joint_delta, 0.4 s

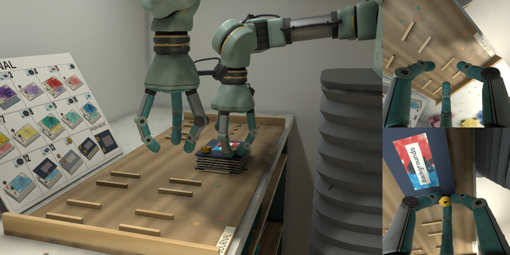R joints 83 6 -92 104 -132 108 106, 397 59 63, 0 0 -100, -73 68 0, 19, tips 0 -19 146, 12 11 146, -13 11 146. L joints 121 52 -129 113 -102 84 -169, 446 301 138, -1 0 -100, -95 30 1, 48, tips 0 32 147, 28 -16 146, -28 -16 147. Torso joints 332. Base. Camera 201 937 325, 31 -92 -23, -95 -32 0

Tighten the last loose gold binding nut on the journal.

R538559519539532518471514t500492500i509504500m490504500 L501500500501500500501499t500500500i499499501m499500500 B500500500
